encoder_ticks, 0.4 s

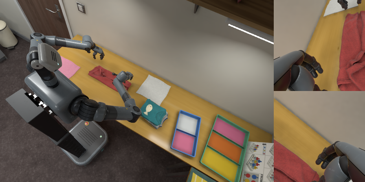R joints 44 46 -71 103 23 -58 69, 586 -79 919, 0 0 -100, 98 17 0, 39, tips 17 19 123, 26 75 124, 6 75 124, -15 76 121. L joints 43 71 -61 102 73 -46 6, 578 277 944, -14 10 -98, -81 57 18, 40, tips 17 -19 124, 26 -75 125, 6 -75 125, -15 -75 121. Torso joints 767. Base. Camera -64 -559 2115, 45 24 -86, 63 -77 11
2551,2577,1240,3217,2306,1384,2837,39,17,19,123,26,75,124,6,75,124,-15,76,121,2534,2861,1355,3212,2876,1520,2119,40,17,-19,124,26,-75,125,6,-75,125,-15,-75,121,767,0,0,2048

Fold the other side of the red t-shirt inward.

2544,2573,1237,3224,2294,1378,2845,45,17,16,123,26,78,124,6,77,124,-15,78,121,2487,2878,1358,3267,2761,1553,2270,47,17,-14,124,26,-79,125,6,-79,125,-15,-79,121,767,0,0,2048
